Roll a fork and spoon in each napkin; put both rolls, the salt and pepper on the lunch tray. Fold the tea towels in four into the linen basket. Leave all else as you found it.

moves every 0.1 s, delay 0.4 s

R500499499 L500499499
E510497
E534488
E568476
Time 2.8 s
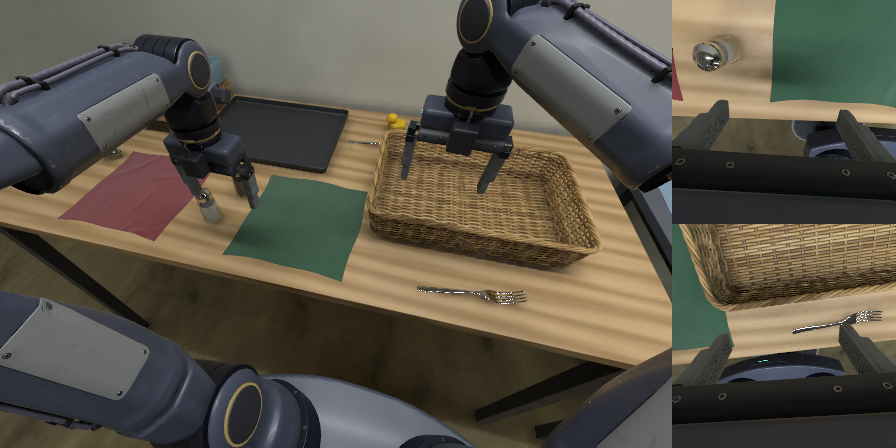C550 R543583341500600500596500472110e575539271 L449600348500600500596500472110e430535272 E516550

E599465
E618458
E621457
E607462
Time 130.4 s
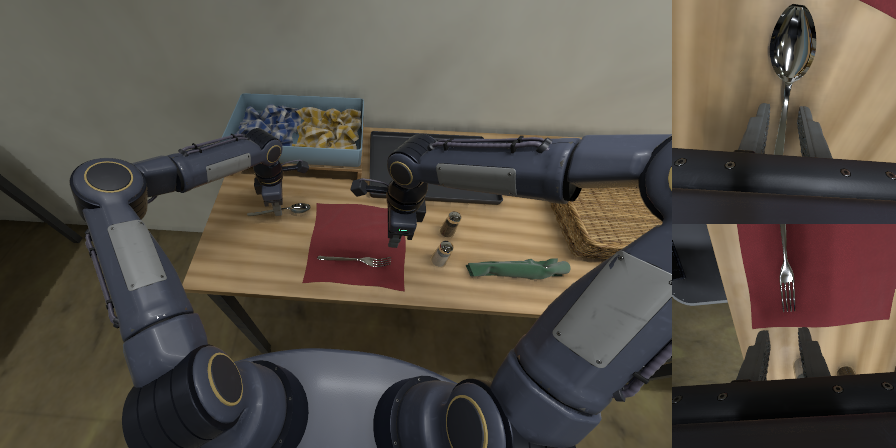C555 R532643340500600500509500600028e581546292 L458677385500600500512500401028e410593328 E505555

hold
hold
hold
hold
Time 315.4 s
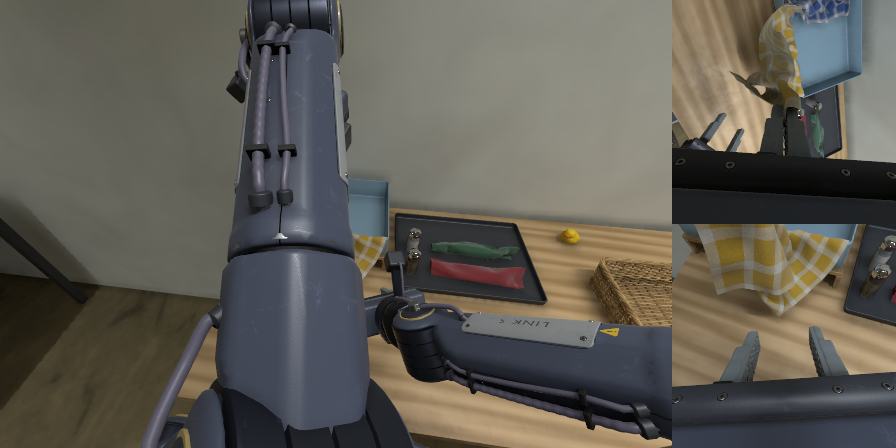C545 R516628328481570569596500526050e573534253 L495571348505592538539463584002e495543251 E508545

L499499499
hold
hold
hold
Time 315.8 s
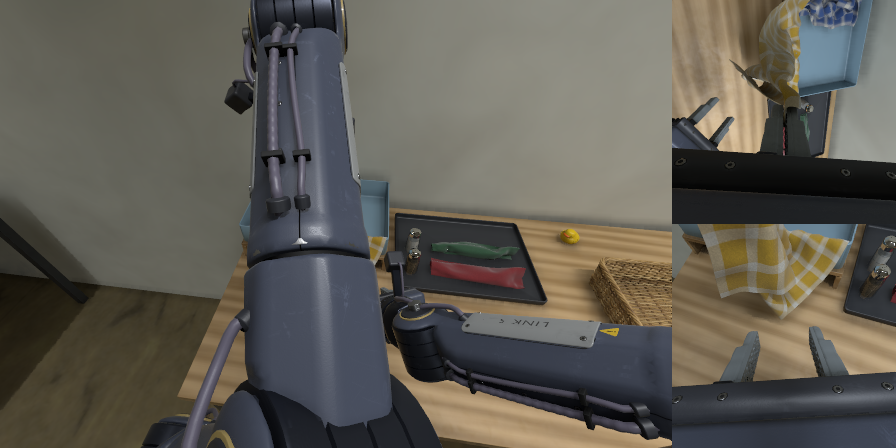C545 R516628328481570569596500526050e573534253 L496571347506593537524463590002e498545252 E508545

hold
hold
hold
hold
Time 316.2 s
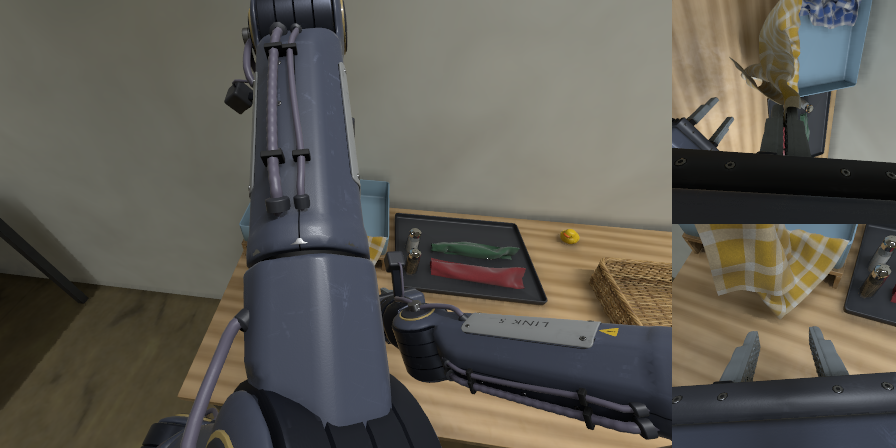C545 R516628328481570568596500526050e573534253 L496571347506593537524463590002e498545252 E508545

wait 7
Le496497499
Le482490496
Le469484494
L499499499500500500500e463483496
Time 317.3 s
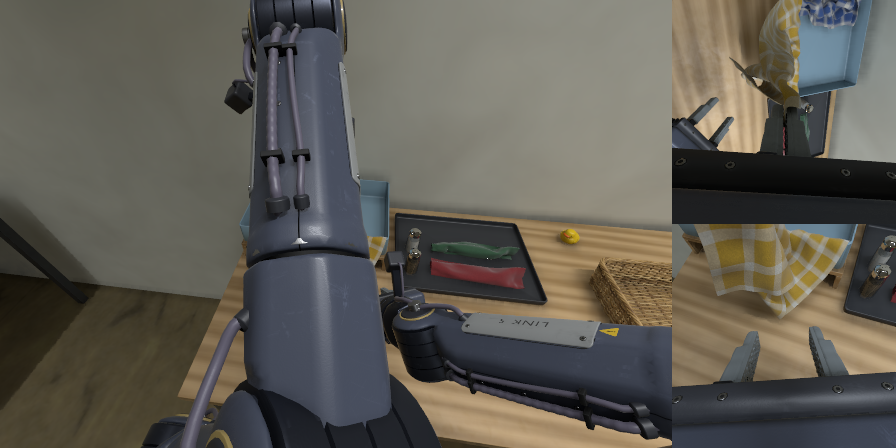C545 R516628328481570569596500526050e573534253 L496571347506593537524463590002e498545252 E508545

Le462484498
Le463486501
Le462487503
Le463489506
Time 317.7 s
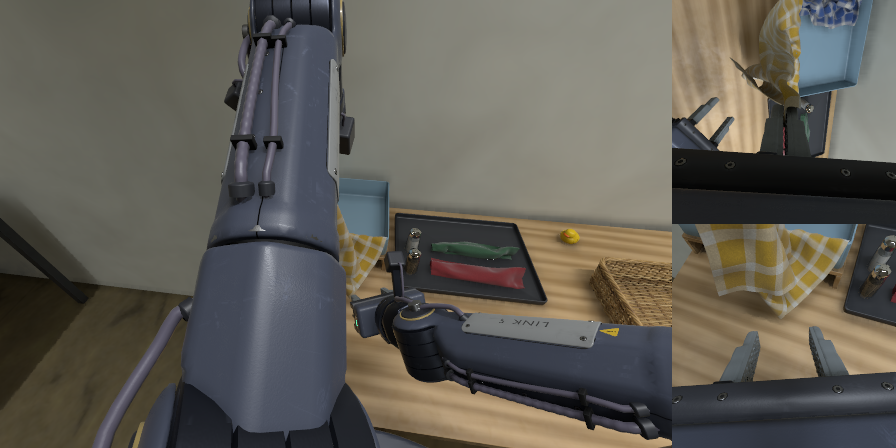C545 R516628328481570569596500526050e573534253 L496571347506593536524463590002e487539251 E508545

Le473493506
hold
hold
hold
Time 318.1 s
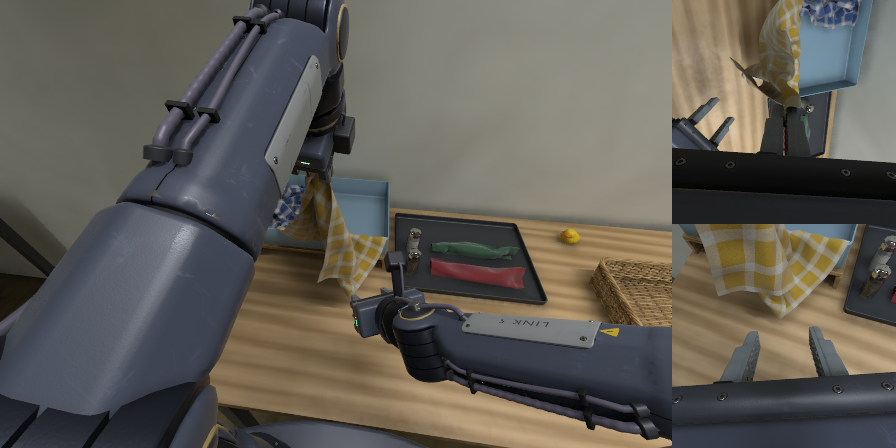C545 R516628328481570569596500527050e573534253 L496571347506593536524463590002e475535251 E508545

hold
L499500499
L500503499e494499502
L500506500e487498505
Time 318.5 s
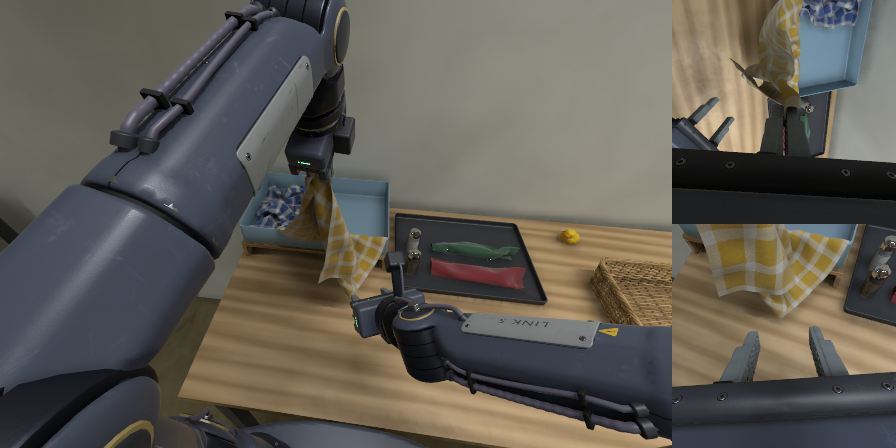C545 R516628328481570569596500526050e573534253 L496571347506593537524463590002e468533252 E508545

L501508501e481497508
L501509502e478497511
L501508501e475497513
L501505500e474498514
Le475499514
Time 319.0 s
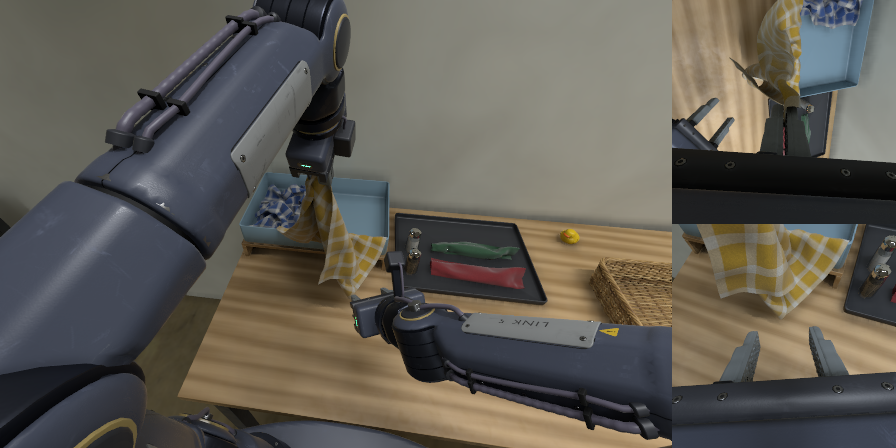C545 R516628328481570569596500526050e573534253 L496573347506593536524463590002e463532254 E508545

L500499499e478501514
L499496498e481501513
L499493498e484502511
L499491497e488502509
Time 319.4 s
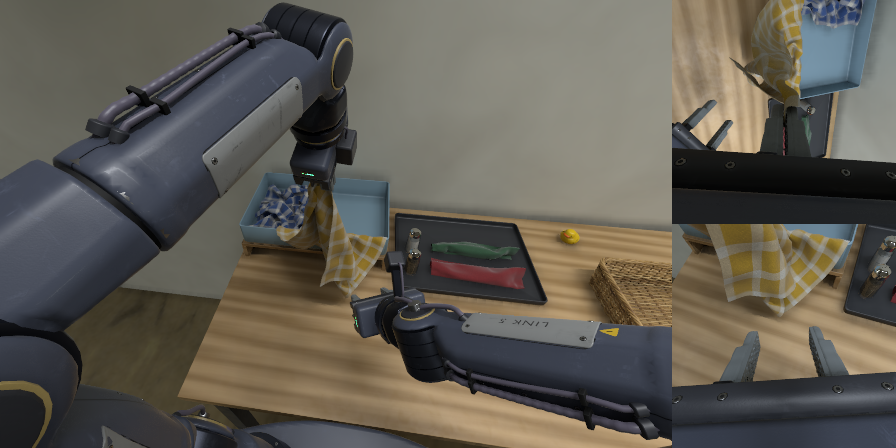C545 R516628328481570569596500526050e573534253 L497576348506593537524463590002e455531258 E508545

L498491497e490501507
L498491497e493501505
L499494498e496501503
L500497499
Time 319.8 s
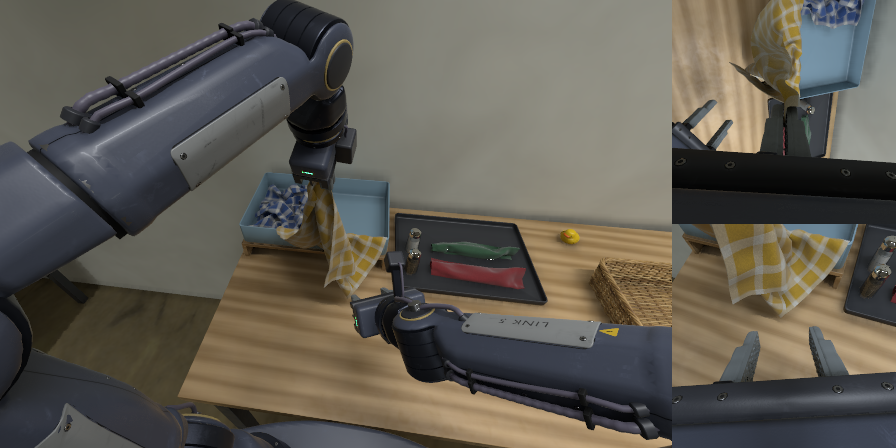C545 R516628328481570569596500526050e573534253 L497574348506593537524463590002e447532264 E508545

hold
hold
L499499498
hold
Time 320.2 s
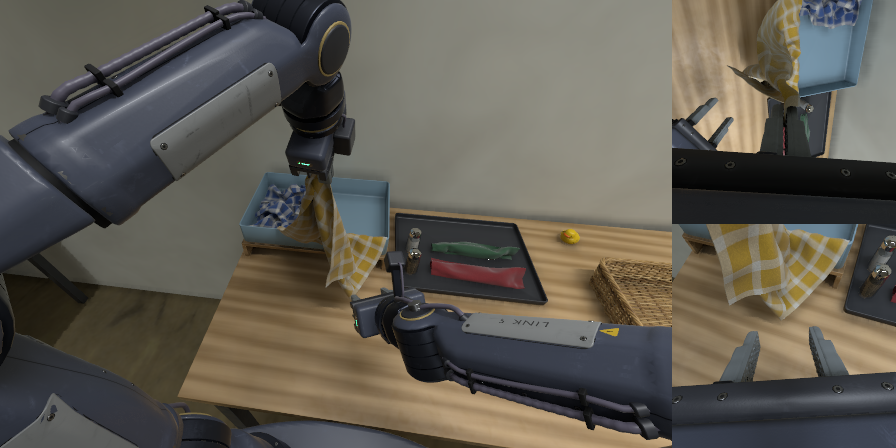C545 R516628328481570568596500526050e573534253 L496571347506593537524463590002e444532266 E508545

hold
hold
hold
hold
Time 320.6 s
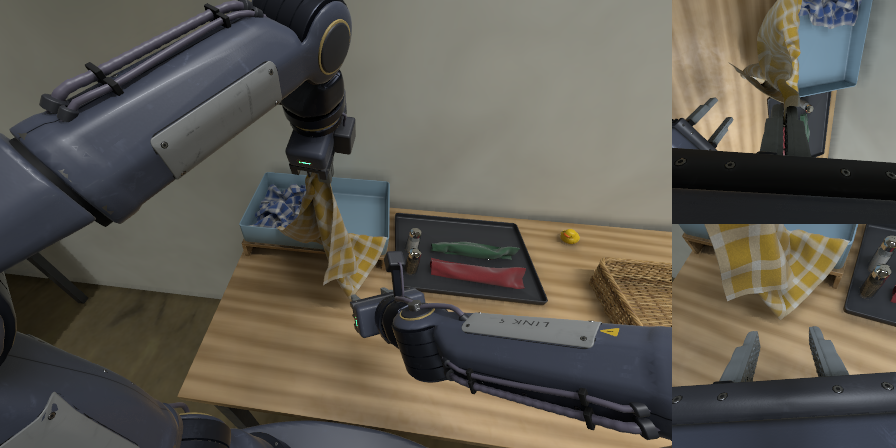C545 R516628328481570569596500526050e573534253 L496571347506593537524463590002e444532266 E508545

L500500499e509498493
Le516497488
Le519498486
Le521499486
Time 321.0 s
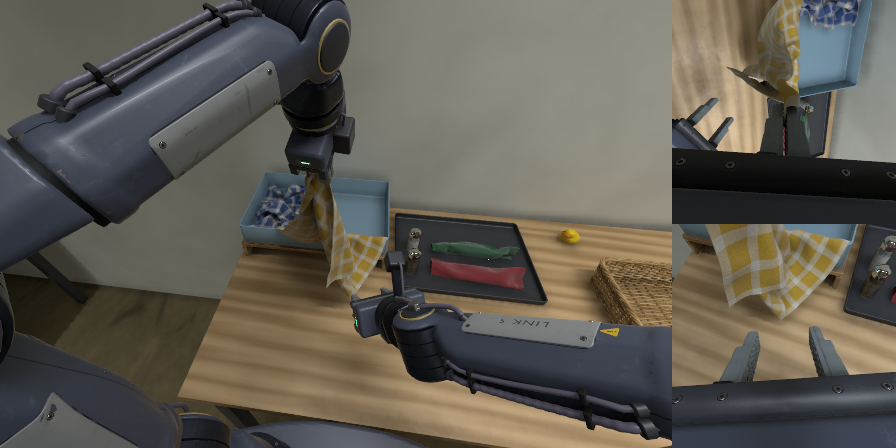C545 R516628328481570568596500526050e573534253 L496571347506593537524463590002e444532266 E508545

Le524499485
Le528500485
Le532502484
Le535504485
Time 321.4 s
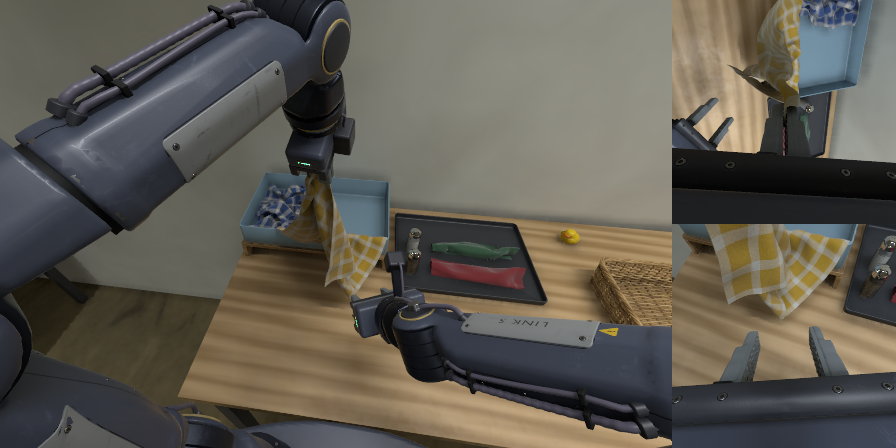C545 R516628328481570568596500526050e573534253 L496571347506593536524463590002e451532261 E508545

Le537506487
Le539509490
Le542511492
Le542513496
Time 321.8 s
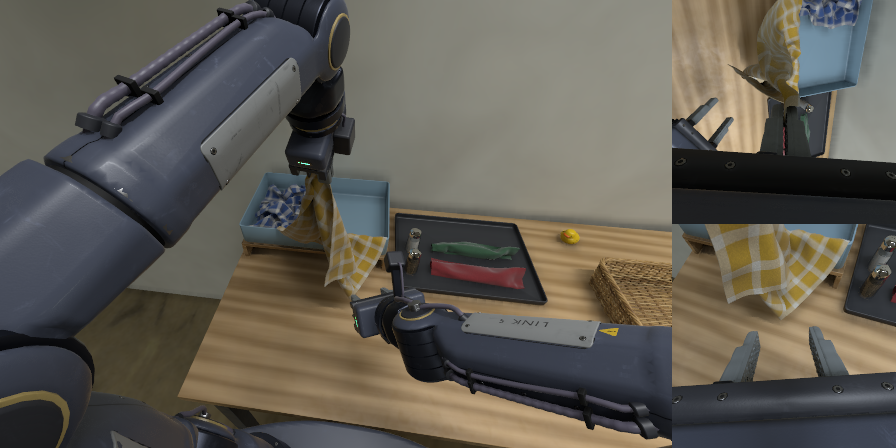C545 R516628328481570568596500526050e573534253 L496571347506593537524463590002e464532254 E508545

Le542516499
Le542519503
Le541520507
Le540522511
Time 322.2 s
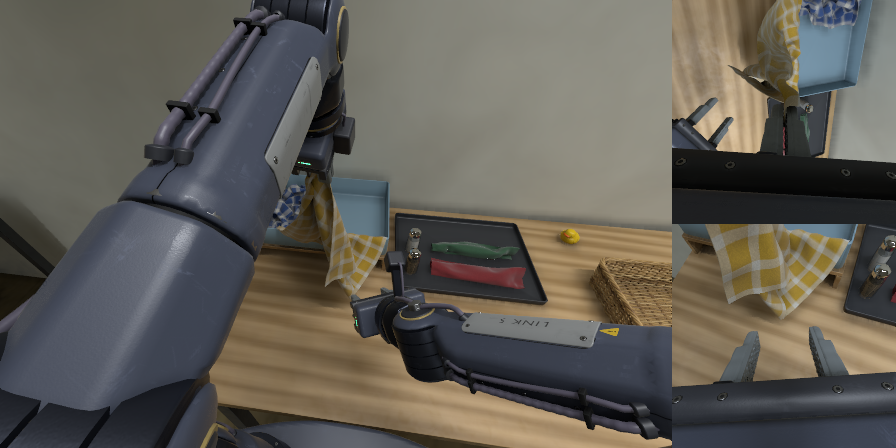C545 R516628328481570569596500526050e573534253 L496571347506593537524463590002e477535251 E508545

Le538524514
Le535526518
Le533528522
L499499499e529529526
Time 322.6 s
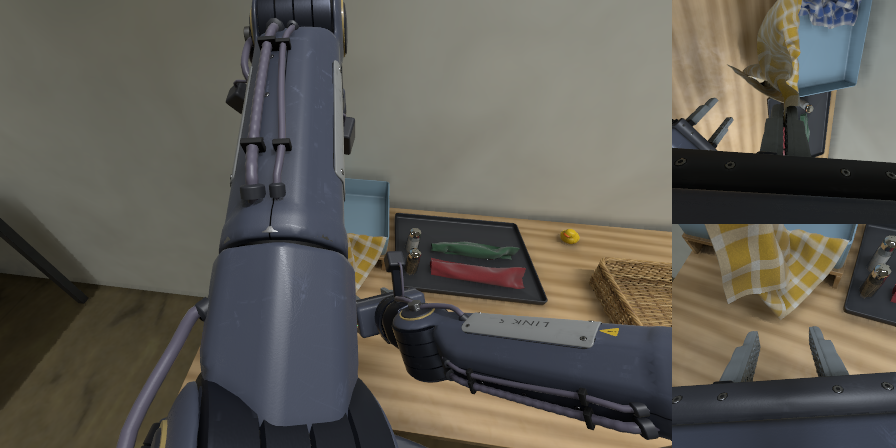C545 R516628328481570569596500526050e573534253 L496571347506593537524463590002e495543252 E508545

Le526529529
Le517521522
hold
hold
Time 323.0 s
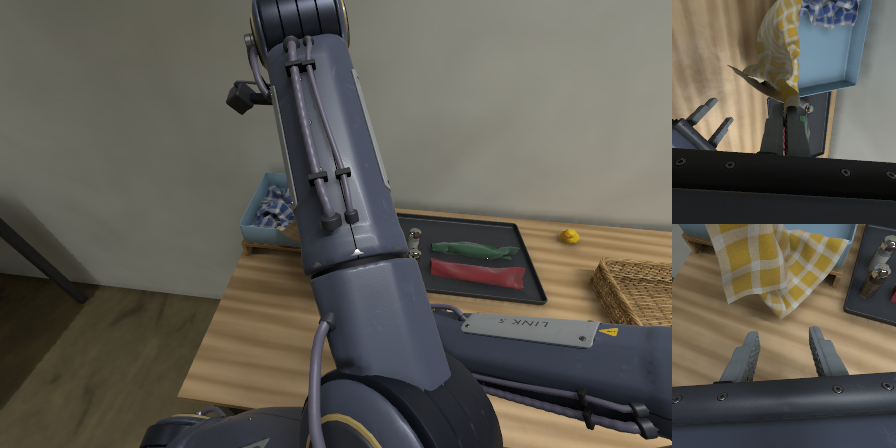C545 R516628328481570568596500526050e573534253 L496571347506593537524463590002e513557262 E508545

hold
hold
hold
hold
